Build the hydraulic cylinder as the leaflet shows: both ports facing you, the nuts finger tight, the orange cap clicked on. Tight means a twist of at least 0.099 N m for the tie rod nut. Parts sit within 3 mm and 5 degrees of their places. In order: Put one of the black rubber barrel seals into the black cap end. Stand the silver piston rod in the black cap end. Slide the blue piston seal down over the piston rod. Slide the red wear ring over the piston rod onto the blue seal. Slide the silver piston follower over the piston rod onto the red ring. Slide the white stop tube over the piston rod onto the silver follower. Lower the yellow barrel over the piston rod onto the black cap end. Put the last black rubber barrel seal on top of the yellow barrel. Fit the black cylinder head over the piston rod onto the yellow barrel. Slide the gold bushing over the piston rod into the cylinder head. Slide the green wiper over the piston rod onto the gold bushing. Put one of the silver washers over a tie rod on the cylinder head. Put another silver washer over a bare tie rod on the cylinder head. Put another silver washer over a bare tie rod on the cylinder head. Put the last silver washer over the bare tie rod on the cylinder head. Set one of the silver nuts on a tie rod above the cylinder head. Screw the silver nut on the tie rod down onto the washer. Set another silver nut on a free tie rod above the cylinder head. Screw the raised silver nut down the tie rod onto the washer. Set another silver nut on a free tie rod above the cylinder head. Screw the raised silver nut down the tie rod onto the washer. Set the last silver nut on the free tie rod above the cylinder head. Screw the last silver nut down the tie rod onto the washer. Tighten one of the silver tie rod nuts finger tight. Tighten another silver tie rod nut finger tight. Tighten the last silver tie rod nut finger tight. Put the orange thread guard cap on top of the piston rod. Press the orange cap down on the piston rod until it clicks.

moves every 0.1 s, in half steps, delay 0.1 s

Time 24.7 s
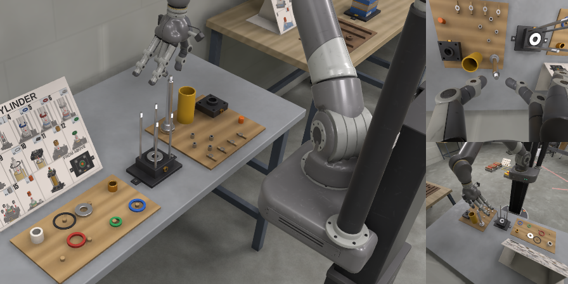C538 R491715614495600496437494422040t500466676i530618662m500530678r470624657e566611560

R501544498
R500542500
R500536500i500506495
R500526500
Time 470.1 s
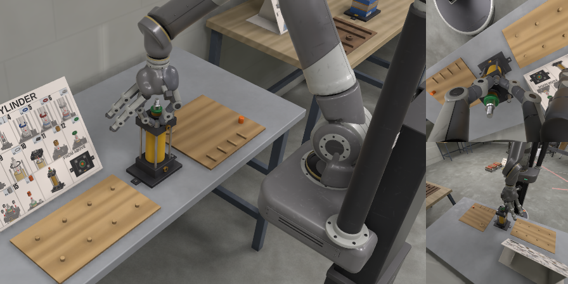C538 R485720555500600501405501469007t500482675i530622659m500513678r470623658e548589513

Rt500520491i500492506m500471485r500492506
Ri500492506r500492506
R498498499500502500500i500492505r500492506
R498498499500514500500i500492505r500492505
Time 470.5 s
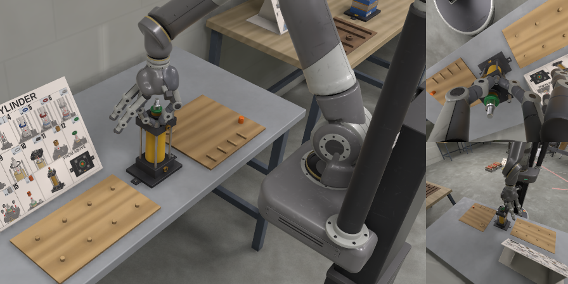C538 R485721555500600501405501469006t500483675i530612667m500513677r470613666e548589513

R498498499500526500500i500492505r500492505
R500498500500532500500i500492505r500492505
R500498500500534500500i500492505r500492505
R500500500500532500500i500493503r500493504
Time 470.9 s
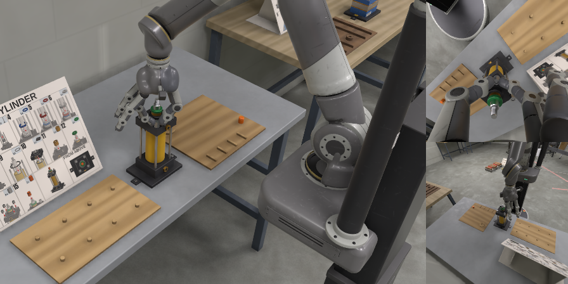C538 R485721555500600501401501488006t500483675i530602673m500513677r470604672e548589512

R500500500502526501500
R500498500502516501500
R500498500500506500500t500514494i500499501m500478489
Rt500505498i500501500m500492497r500501500
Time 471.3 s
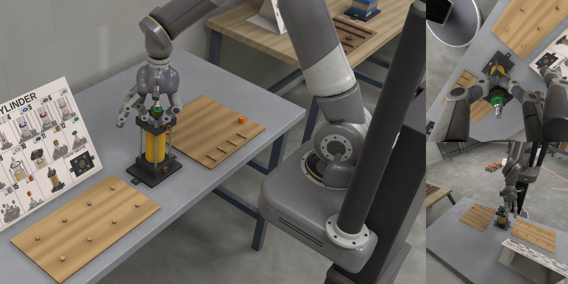C538 R485720555500600501400500505005t500484675i530596675m500513677r470598675e547589511

Rt500499500m500501500
Rt500499500m500502500
Rt500498500m500502500
Rt500498499m500502499
Rt500498499
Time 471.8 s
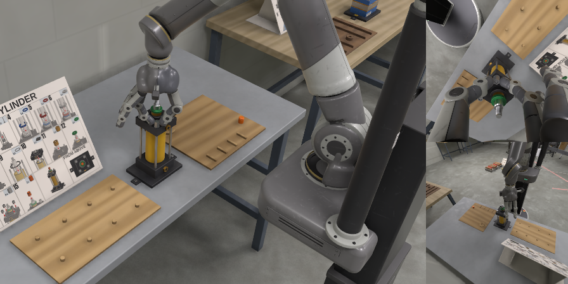C538 R484720555500600501400500505011t500481676i530597676m500516678r470599675e547589511

hold
Rm500501500
hold
Rt500500501i500514492m500502501r500510494
Ri500517490m500503501r500512493
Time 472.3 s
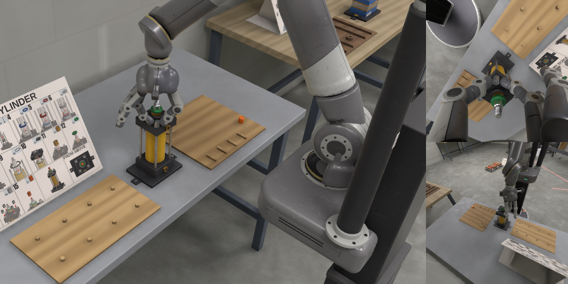C538 R484720555500600501400500505015t500479675i530597675m500517677r470600675e547589511

Rt500499501i500516490r500518487
Ri500515489r500514490
Ri500511491r500512490
R500500500500498500500i500508494
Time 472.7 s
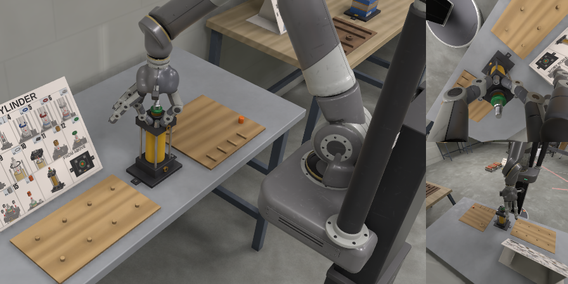C538 R484720555500600501400500505018t500478676i530618662m500520678r470618662e547589511

R501500498500482500500i500504497r500504496
R501500498500470500500
R500500500500478500500r500502499
hold
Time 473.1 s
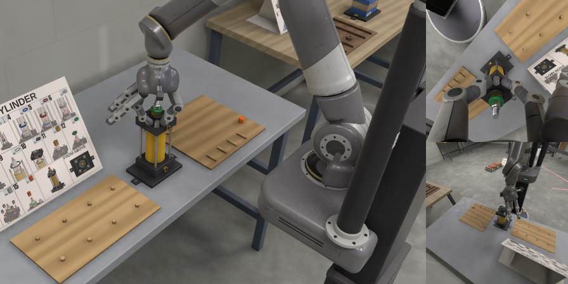C538 R485720554500600501400500490018t500478676i530625657m500520678r470624657e548588511

hold
Rt500504500i500500499m500496500
Rt500505500m500495500
Rt500505500m500495500
